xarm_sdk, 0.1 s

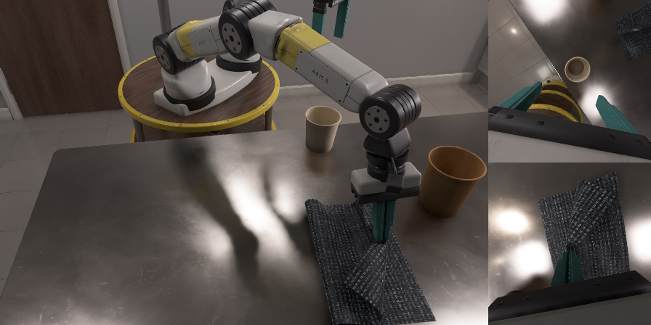R 812 -357 976, 20 -5 -98, -73 -68 -11, 3. L 510 -64 1195, 0 0 -100, 0 -100 0, 110. Camera 892 -911 1577, -46 61 -65, 80 60 -1
right.set_servo_cartesian([812.0, -357.1, 976.1, -173.7, -9.9, -48.2])
right.set_gripper_position(20)
left.set_servo_cartesian([509.5, -63.7, 1195.4, -179.9, 0.1, 0.0])
left.set_gripper_position(850)

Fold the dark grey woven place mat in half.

right.set_servo_cartesian([814.7, -354.8, 969.4, -173.5, -10.0, -48.2])
right.set_gripper_position(0)
left.set_servo_cartesian([509.2, -63.9, 1195.6, -179.9, 0.1, 0.0])
